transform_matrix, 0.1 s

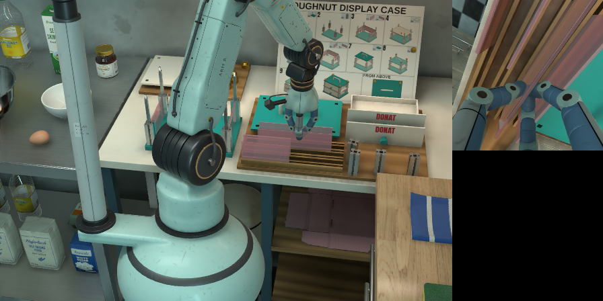R 328 -213 76, 0 0 -100, 100 -2 0, 0, tips 0 -10 146, 5 4 146, -6 4 145. Base. Camera -1045 -285 1088, 77 16 -61, 17 -98 -3
matrix: 0.015 1.000 -0.002 0.328 1.000 -0.015 -0.002 -0.213 -0.002 -0.002 -1.000 0.076; gripper: 0.000; thumb: 0.000 -0.010 0.146; index: 0.005 0.004 0.146; middle: -0.006 0.004 0.145
base: 0.000 0.000 0.000

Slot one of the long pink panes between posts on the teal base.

matrix: 0.016 1.000 -0.001 0.328 1.000 -0.016 -0.003 -0.213 -0.003 -0.001 -1.000 0.101; gripper: 0.029; thumb: 0.000 0.015 0.130; index: -0.024 -0.014 0.119; middle: 0.021 -0.013 0.120
